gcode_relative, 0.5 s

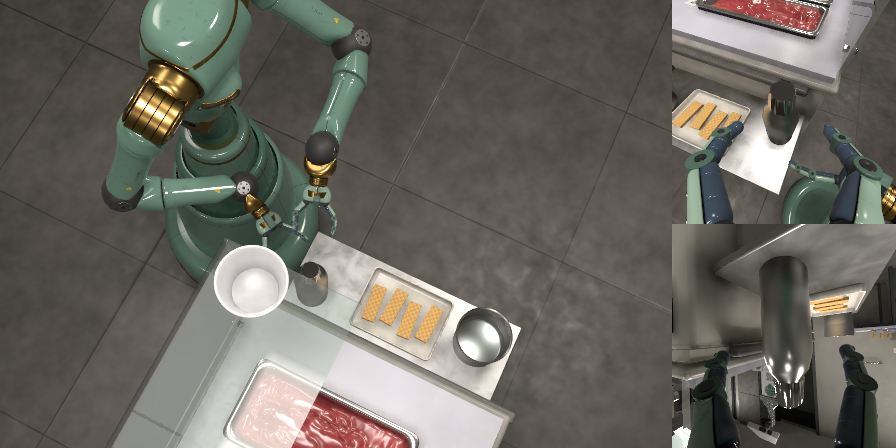R 310 -207 115, 81 -40 -44, 44 90 0, 83, tips 0 -50 96, 0 49 97. L 358 -170 235, 26 -75 -60, -94 -33 0, 63, tips 0 37 97, 0 -37 97. Camera 622 -615 1827, -14 28 -95, 90 45 0

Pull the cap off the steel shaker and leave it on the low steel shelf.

T1 G91 G1 X17.5 Y-7.9 Z-9.1
T2 G91 G1 X9.2 Y-16.9 Z-14.9 A0.0 B0.0 C0.0 S62.8
